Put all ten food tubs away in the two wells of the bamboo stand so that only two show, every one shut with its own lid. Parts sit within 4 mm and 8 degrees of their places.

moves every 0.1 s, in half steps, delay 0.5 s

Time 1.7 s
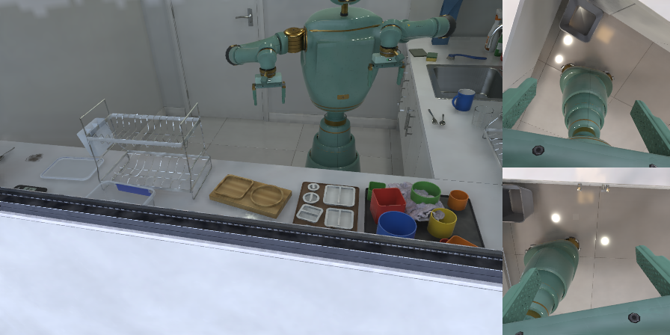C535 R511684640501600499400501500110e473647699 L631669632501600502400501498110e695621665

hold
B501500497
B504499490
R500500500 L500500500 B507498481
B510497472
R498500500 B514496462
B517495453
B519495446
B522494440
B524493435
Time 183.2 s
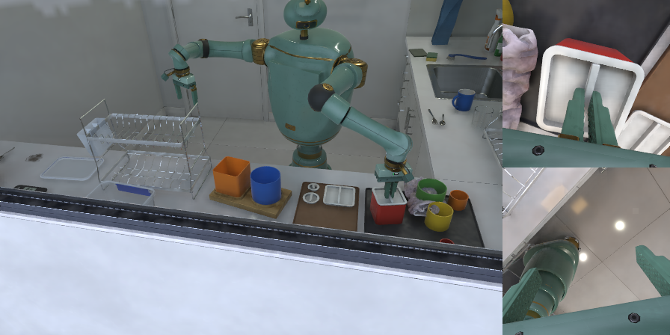C535 R418685660500600499430501571110e433646729 L611725519500600501400500500007e552638549

hold
hold
hold
hold
hold
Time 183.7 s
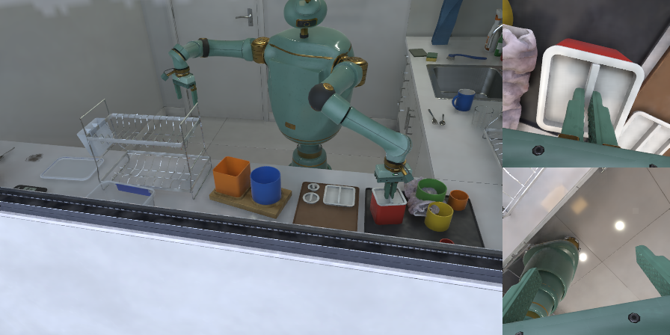C535 R418685661500600499430501571110e433645729 L611726519500600501400500500007e553638549

L500506500
L500508500
L498510500
L498512500
hold
L498512500
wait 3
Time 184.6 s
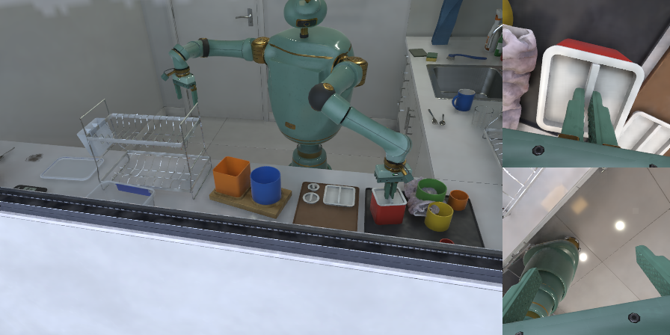C535 R418685661500600499430501571110e433645729 L611726519501600501400501500007e553638549

hold
L498508500
L498504500
L498496500
L498488500
L500478502500498500500
L502476502
L502480500
L500482500
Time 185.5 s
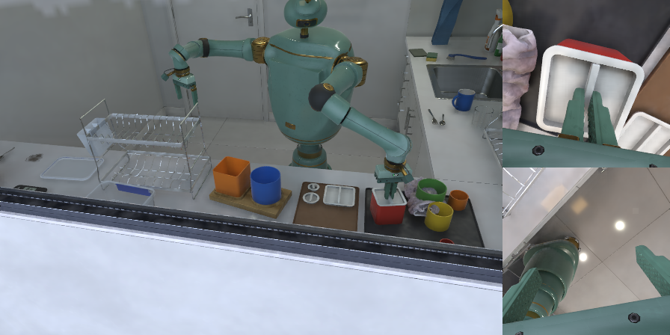C535 R418685660500600499430501571110e433646729 L611726519500600501400500500007e553638549

L500486500
hold
L500496502
hold
hold
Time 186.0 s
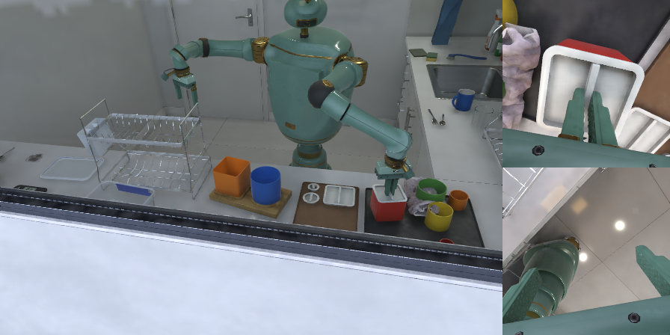C535 R418685660500600499430501571110e433645729 L611721519500600501400500499007e552635550

L486498490500502500500
L468498476500504500500
L452498462500506500500
L442498454500508500500
L436496452500510500500
L434496450498508502500
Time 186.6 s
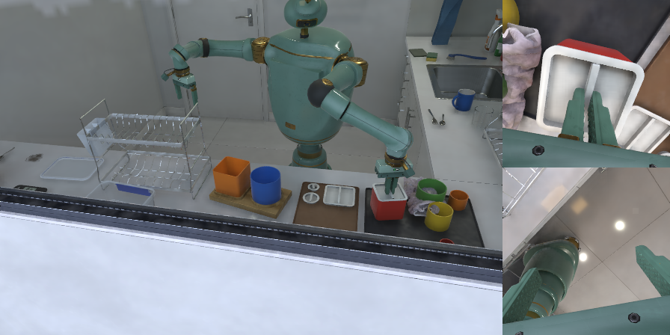C535 R418685660500600499430501571110e433645729 L610720518500600501400500499007e552634550

L436494450498508502500
L436492448500508500500
L436492448500508500500
L434494448498508500500
L438496450498508500500
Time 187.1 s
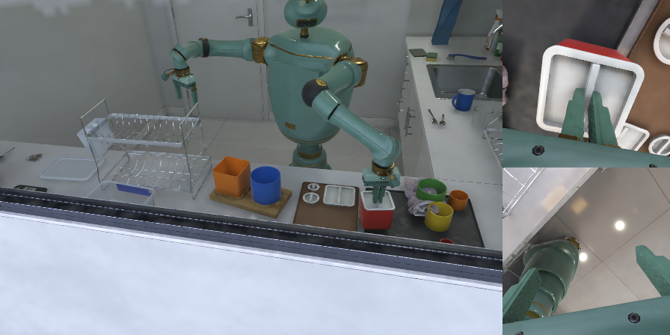C535 R418685660500600499430501571110e433645729 L595720507501600502400501506007e548635553

L444494456500508502500
L452494462500506502500
L460496470498506502500
L474496478
L484496486
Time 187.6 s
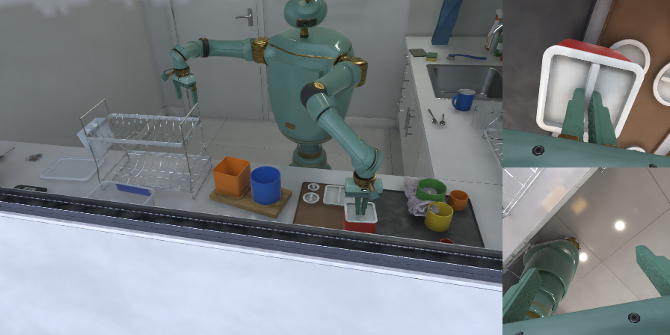C535 R418685660500600499430501571110e433645729 L577720492501600502401501514007e546638553

L492498494
L498498500
hold
hold
hold
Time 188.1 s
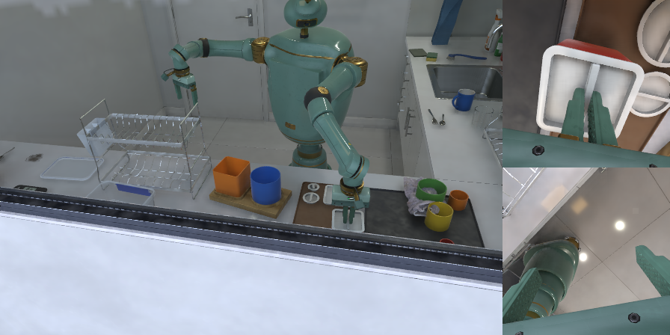C535 R418685660500600499430501571110e433645729 L566719483500600501402500518007e550642551

Le494518502
Le488540506
Le486552508
Le492556508
Le498556508
Le504556506
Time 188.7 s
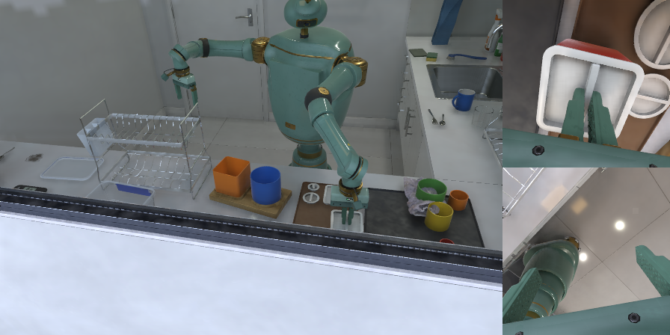C535 R418685660500600499430501571110e433645729 L566719483500600501402500518007e550642551

Le508556504
Le512552502
L502498500500500500500e518550502
Le522548500
Le524544500
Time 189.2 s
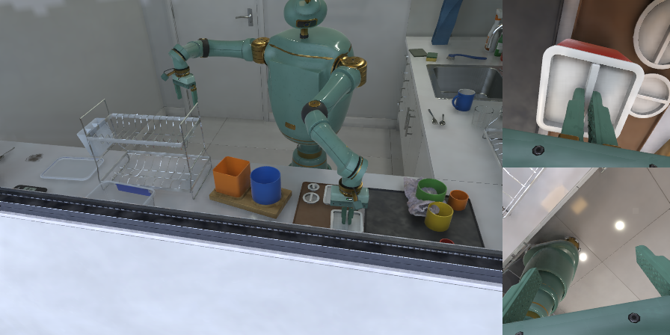C535 R418685660500600499430501571110e433646729 L566719483500600501402500518007e547655553

Le528542498
Le532538498
Le536534496
Le536530496
Le538528494
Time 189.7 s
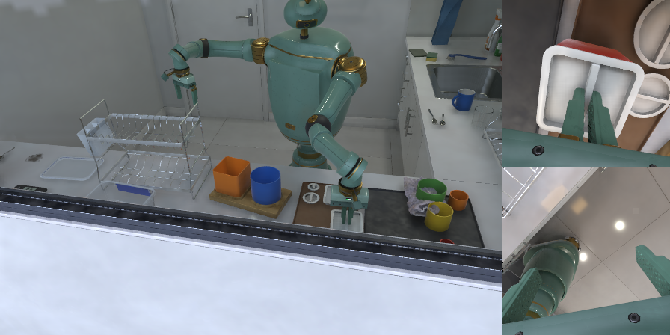C535 R418685660500600499430501571110e433646729 L566719483501600501402500519007e551669554

Le534522494
hold
hold
hold
hold
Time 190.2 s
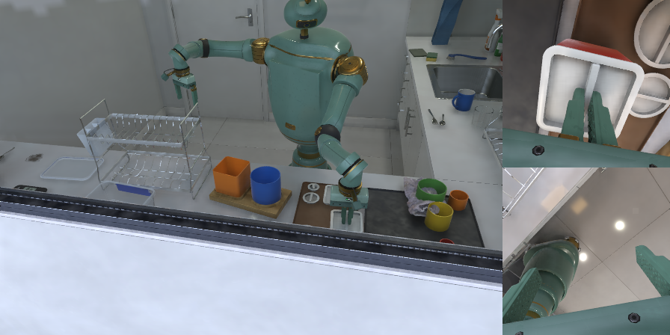C535 R418685660500600499430501571110e433646729 L566719483501600502402501519007e560680554

Le518508496
Le532514494
Le536512494
Le536510494
Le536508492
Le538506492
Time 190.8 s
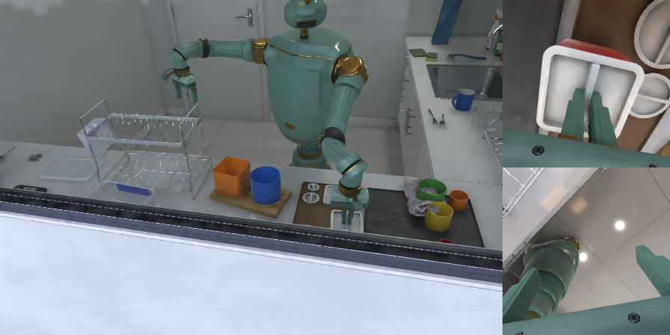C535 R418685660500600499430501571110e433646729 L566719483501600501402500519007e564683553

Le542504492
L500496500e544500490
Le546498488
Le548492488
Le550488488
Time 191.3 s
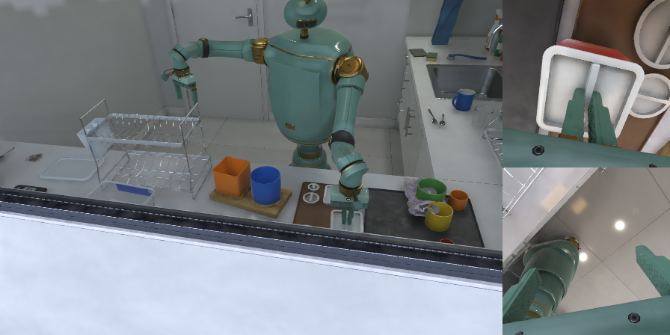C535 R418686660500600499430501571110e433646729 L566719483501600501402500519007e575686552

Le550482486
Le550478486
Le548472486
Le544468486
Le538466488
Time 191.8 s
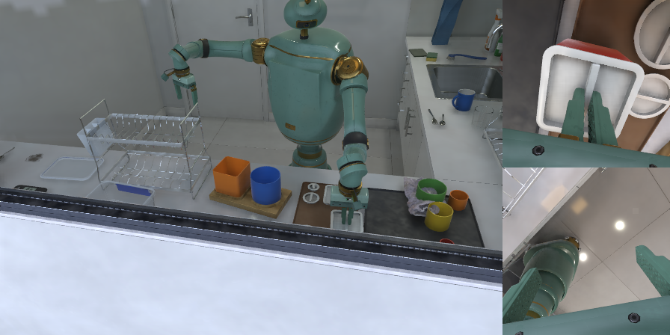C535 R418685660500600499430501571110e433646729 L566719483501600501402501519007e588685549

Le534464488
Le532464488
Le528462488
Le522462490
Le518462490
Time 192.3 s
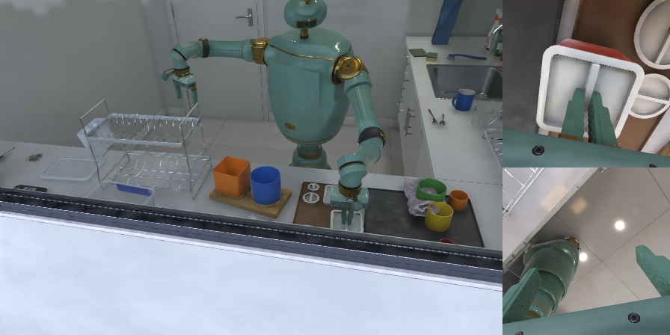C535 R418685660500600499430501571110e433646729 L566719483501600502402501518007e598680546

Le516462492
L500496502e512464492
L490492510500502500500e506476496
L474490520500504500500e500490498
L454484532500504500500
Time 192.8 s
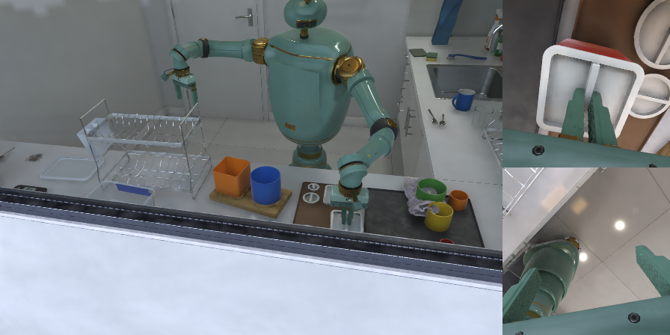C535 R418685660500600499430501571110e433646729 L566719483501600501402500519007e606670543

L438478544500506500500
L432474550500506500500
L428472552500506500500
L430472550500508500500
L432474550500508500500
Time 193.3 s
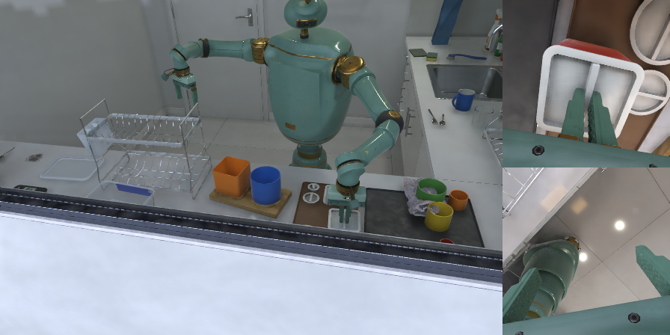C535 R418685660500600499430501571110e433646729 L563719485501600501402500520007e609663541

L432470548500506502500
L436464544500506502500
L438454540500508500500
L436446536500508500500
L436444532500506500500
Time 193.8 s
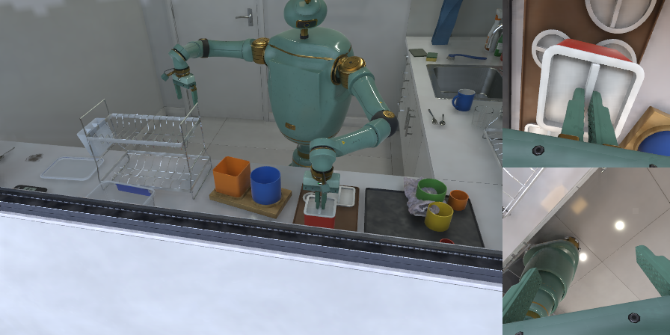C535 R418685660500600499430501571110e433646729 L545713497501600501403501525007e603662540

L438446532500506500500
L440446534500508502500
L440450536500508502500
L440466546500506500500
L440486556500504500500
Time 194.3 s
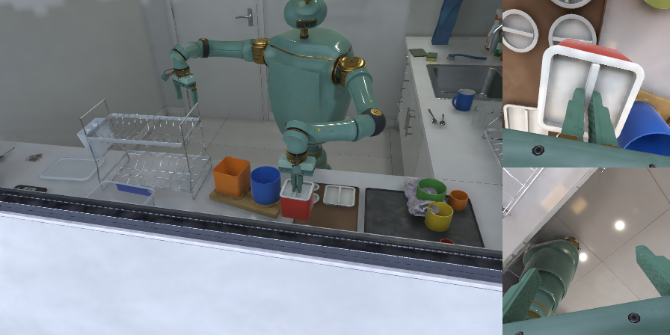C535 R418685660500600499430501571110e433646729 L526702509501600501405501532007e591658539

L438494564500504502500
L440496564500504502500
L440496564500506500500
L440496564500506500500
L440496564500504500500
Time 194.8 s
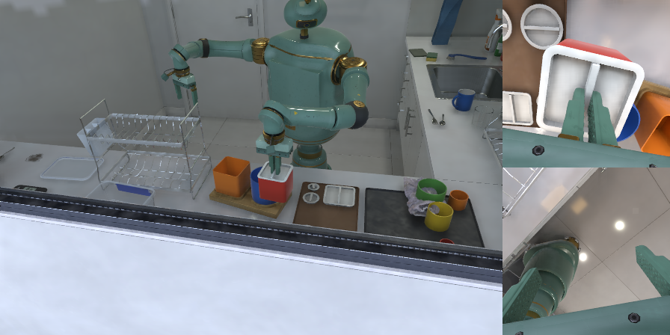C535 R418685660500600499430501571110e433646729 L509690518501600501407501538007e577650540

L440496564500504500500
L442496564500504502500
L444498564500504502500
L450498564e448502536
L454498566e452502536
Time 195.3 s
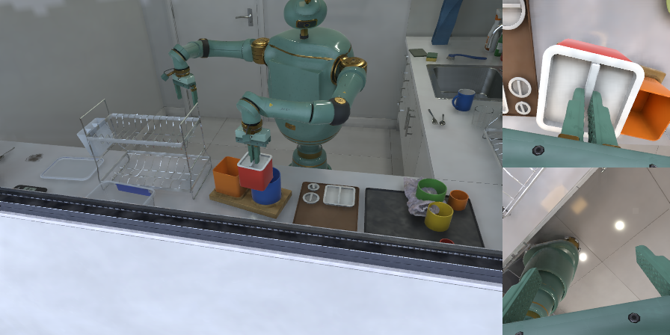C535 R418686660500600499430501571110e433646729 L492690536501600501409501542007e562648544

L462498558
L470500546
L478498532
L488498522
L496496512
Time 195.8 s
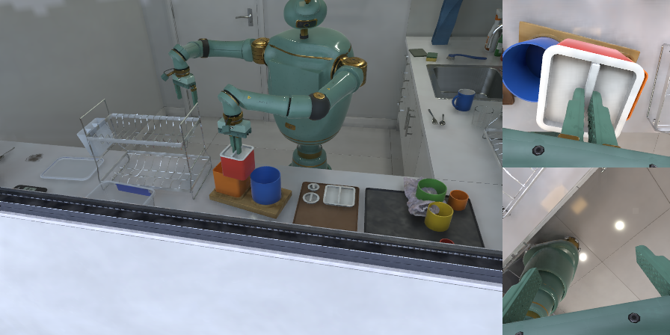C535 R418685660500600499430501571110e433646729 L474690555501600501411501545007e544647555

hold
hold
hold
hold
L502500500
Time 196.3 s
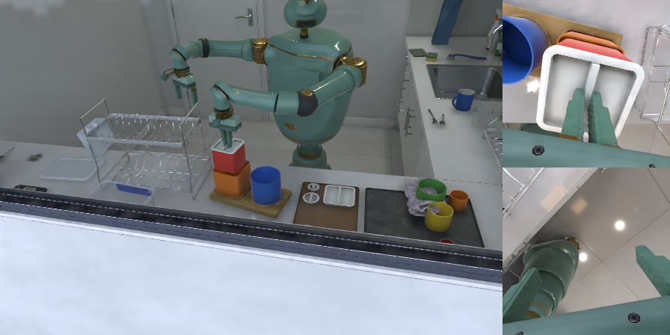C535 R418686660500600499430501571110e433646729 L468690564501600501410500545007e539647559

L504502500
L506502500
L506502500
L504502500500502498500
hold
L502498502
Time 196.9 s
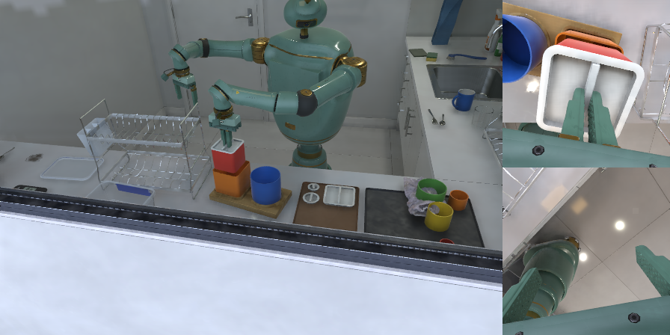C535 R418686660500600499430501571110e433646729 L468691565501600501411500545007e539647559

hold
hold
hold
L500500500
L500504500
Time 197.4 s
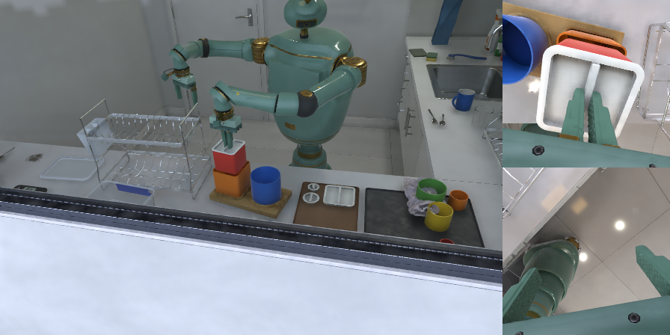C535 R418686660500600499430501571110e433646729 L468692565502600501411501546007e539647559

L500508500500498502500
L500510502
L502510502
L502508502
L502504500
L502502500
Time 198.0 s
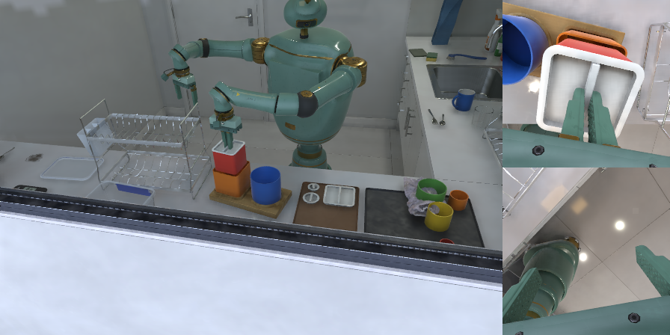C535 R418686660500600499430501571110e433646729 L468693564502600501411501546007e539648559

hold
hold
L500496502
hold
hold
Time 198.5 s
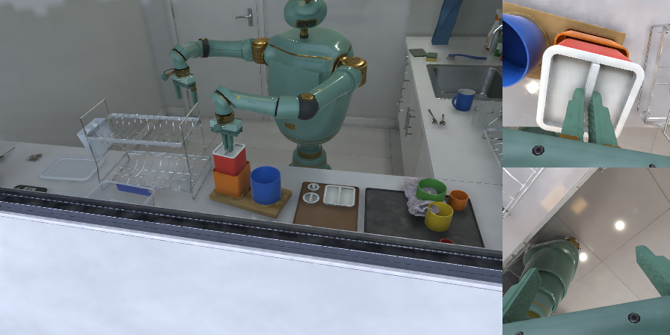C535 R418686660500600499430501571110e433646729 L468696564501600501411500545007e540650559

hold
L500508500
L500520502
L500534502498500500500
L500542502
L502546502
L504542502
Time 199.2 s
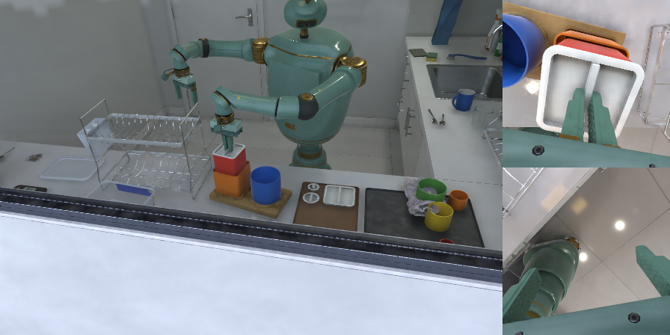C535 R418685660500600499430501571110e433646729 L468697564501600501411500545007e540651559

L502534502
L502528502
L502518502
L502510500
hold
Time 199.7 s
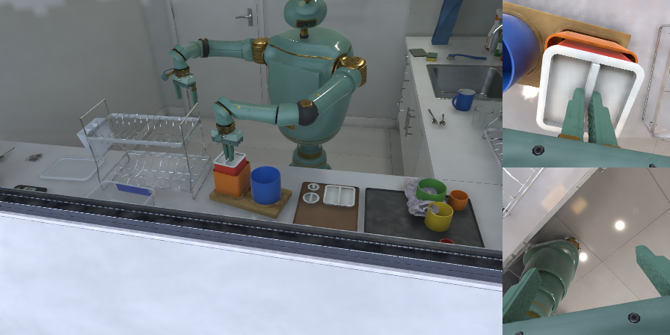C535 R418686660500600499430501571110e433646729 L468708565501600500411501545007e540656559

L500498500
hold
hold
hold
L504500500
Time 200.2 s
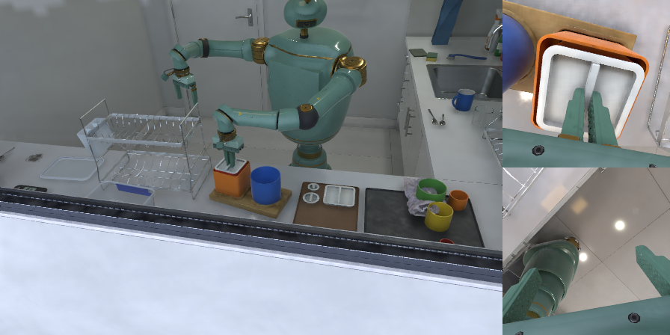C535 R418686660500600499430501571110e433646729 L468714565501600500411501545007e540661560

L504506500
L502512498
L502514498502500500500
L502512500
L502510502
L502506502
L500504500
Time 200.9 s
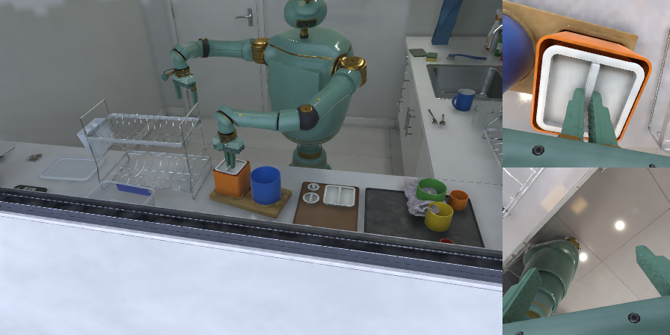C535 R418686660500600499430501571110e433646729 L468715565501600500411501545007e541662560

L500502500
hold
hold
L502498500
hold
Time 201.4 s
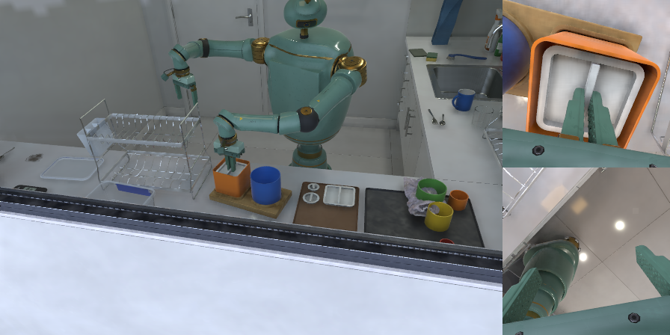C535 R418686660500600499430501571110e433646729 L468719565501600501411500545007e541664560

hold
L502500500500500500515
L502500500500500500509
hold
hold
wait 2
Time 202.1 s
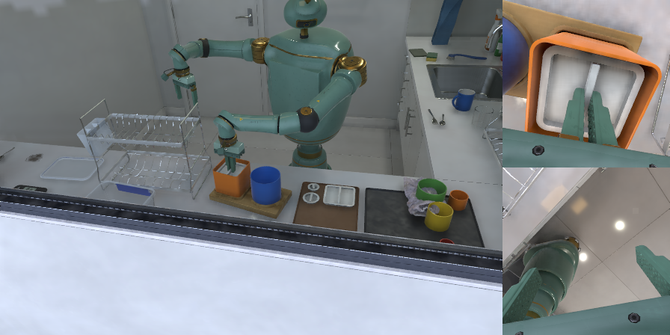C535 R418686661500600499430501571110e433646729 L468720565501600501411500545008e541664561

L502492502
L502484500
L500474498
L500468500
L502468502
L502470500
L500476500
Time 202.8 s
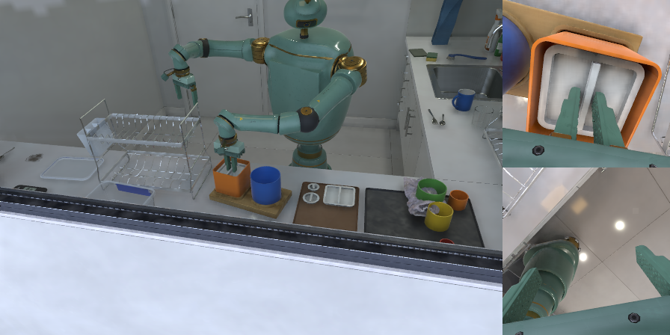C535 R418686660500600499430501571110e433646729 L469719565501600501411500545016e541664560

L500482500
L500486502
L500490502
hold
hold
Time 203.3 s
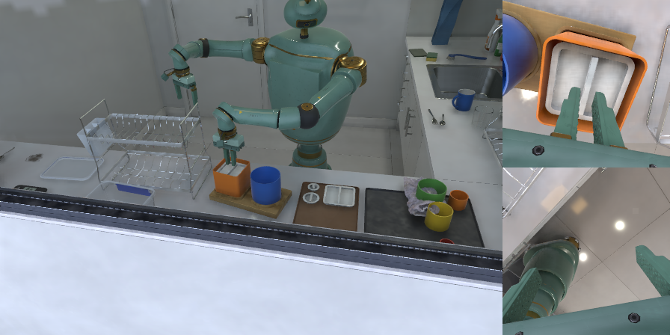C535 R418685661500600499430501571110e433646729 L469710564501600501411500545016e541659559

L502500500
hold
L504498500500500500504
L520498496
L542496492500498500497
L568494486500496500500e560508454
L588494482500496500500
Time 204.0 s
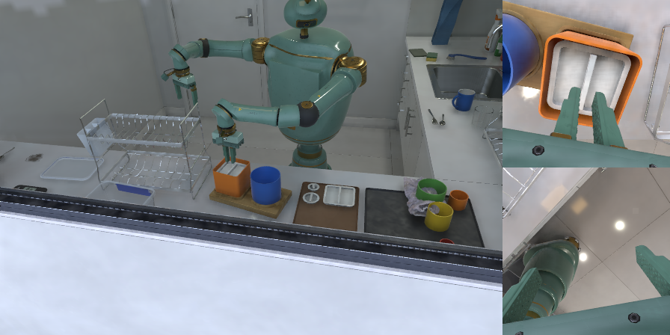C535 R418686661500600499430501571110e433646729 L469708564501600501411500545016e541658559

L598492480500496498500
L596490482
L596490482502496498500
L594492482502494498500
L594498484500494498500
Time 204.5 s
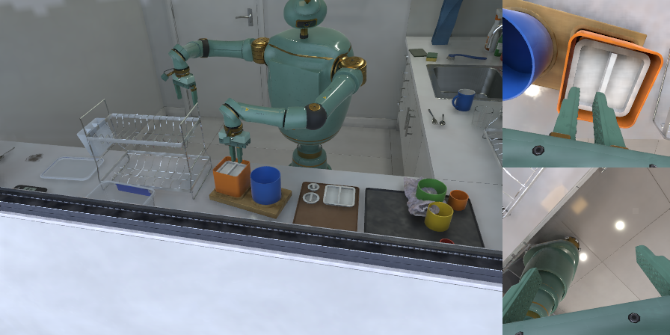C535 R418686661500600499430501571110e433646729 L480708562500600501410500543017e554659549

L596502488500494498500e590502482
L598506488500492498500e592504490
L598506486500492498500e596500494
L598508488502492498500
L598510490502492498500
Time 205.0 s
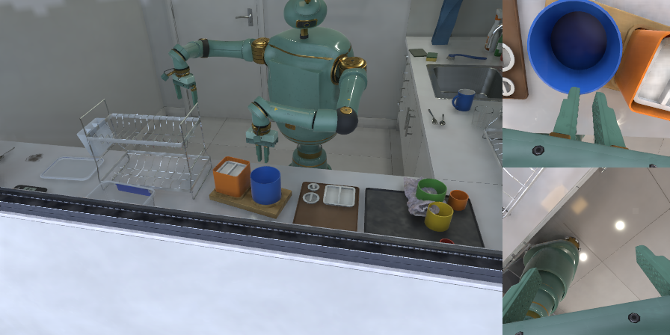C535 R418685661500600499430501571110e433646729 L503706558500600501408500540017e573657541

L598510488500492498500
L596514488500492498500
L584536486500492498500
L572558484
L566570486500498500500
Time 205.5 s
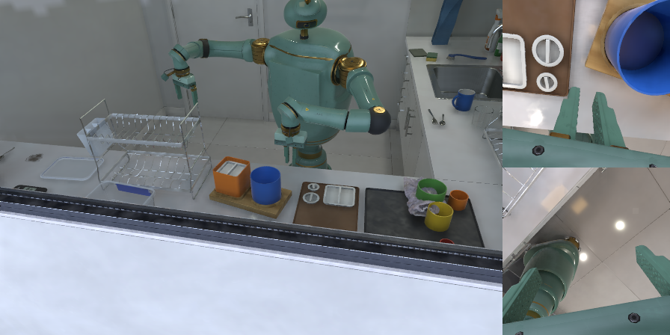C535 R418686661500600499430501571110e433646729 L529707555501600501406500534017e599657539

L564570490500498500500
L564566490500496500500
L560560490
L550552490500498500500
L538540490
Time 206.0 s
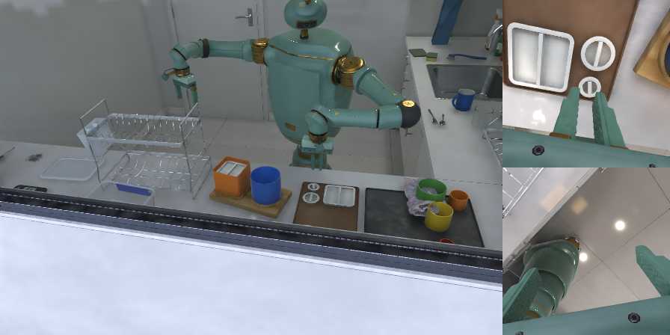C535 R418685661500600499430501571110e433646729 L553716552501600501404501527017e624656545

L528526492
L520516496500498500500
L508508500
hold
hold
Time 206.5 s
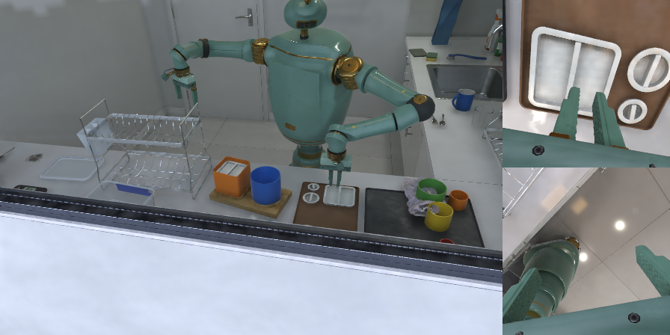C535 R418685661500600499430501571110e433646729 L570735549501600501403501525017e638654553

L500498500
hold
hold
L500508500
L502516498
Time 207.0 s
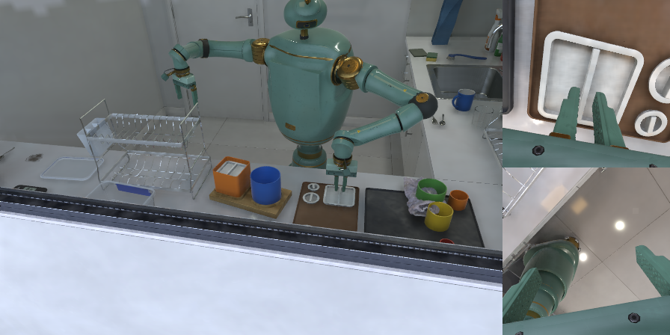C535 R418685660500600499430501571110e433646729 L574738548501600501403501524017e640654554

L500524498
L500526500
L500522500
L500514500
L502510500
L502508500
L500506500
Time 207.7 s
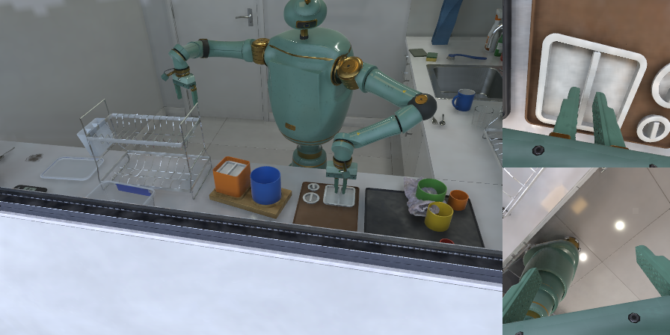C535 R418685661500600499430501571110e433646729 L573741547501600501403501524017e639655553

hold
hold
hold
hold
L500500500498500500483
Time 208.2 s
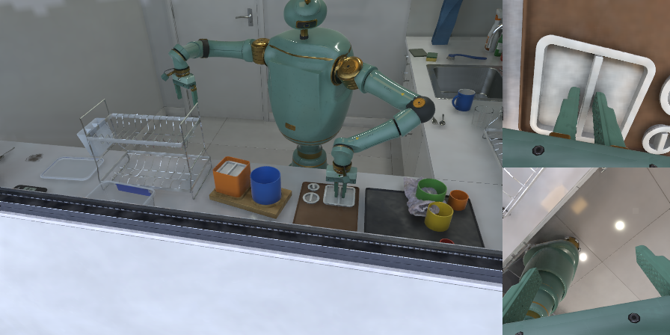C535 R418685661500600499430501571110e433646729 L574746547501600501403501524017e638657553

hold
L502500500
hold
hold
hold
hold
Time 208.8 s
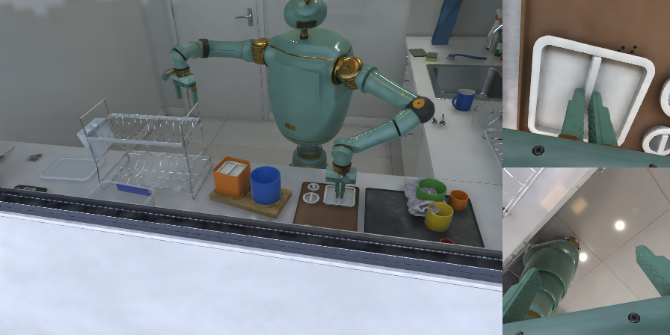C535 R418685661500600499430501571110e433646729 L573746547501600501403501524007e637657553

hold
hold
L500480500
L500456500
L492434504
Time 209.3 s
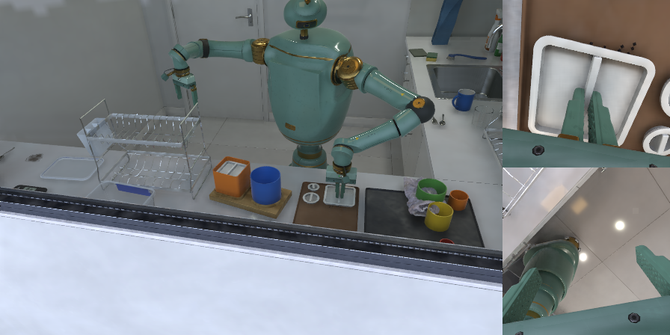C535 R418685661500600499430501571110e433646729 L574746547501600501403501524007e638657553

L480422506502502500500
L458426510502504498500
L438434514500504498500
L428436516500504500500
L428432516500506500500
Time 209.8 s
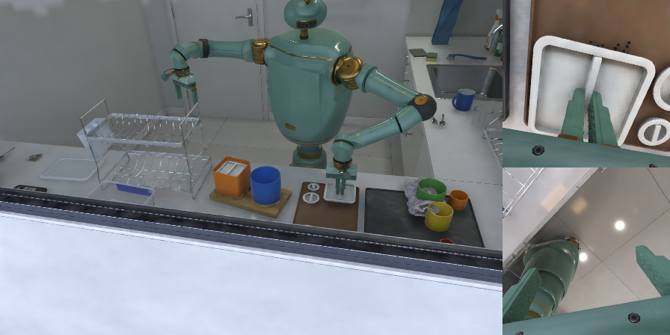C535 R418685660500600499430501571110e433646729 L573740547501600500403501524007e639655553

L430434516500506500500
L428440516500504500500e426498468
L422460516500504500500
L414480516500506500500
L408492516500506500500
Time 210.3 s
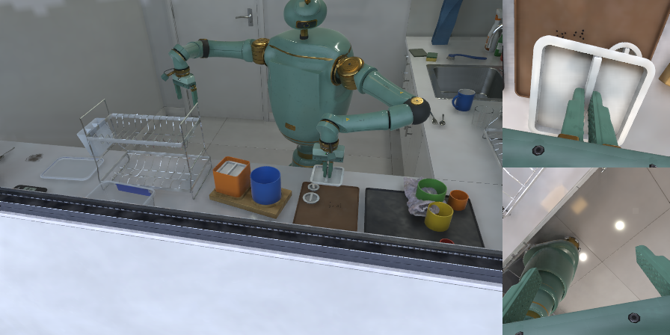C535 R418686660500600499430501571110e433646729 L557718551502600501404501528007e629656547

L406496516500506502500
L406496518500506502500
L404494516500506502500
L406496514500506502500
L406498514500506502500
